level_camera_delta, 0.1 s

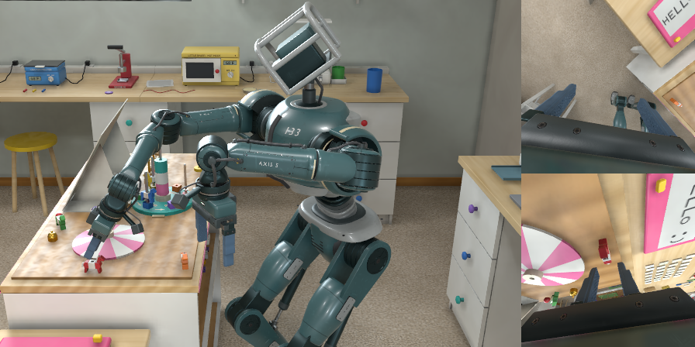R -444 810 1447, -47 88 4, -8 0 -100, 34. L -93 632 1141, 0 100 0, -51 0 86, 110. Base. Camera 887, 0 38 93, 100 0 0

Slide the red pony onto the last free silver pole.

R500527501500500500500 L500500500 B500500500
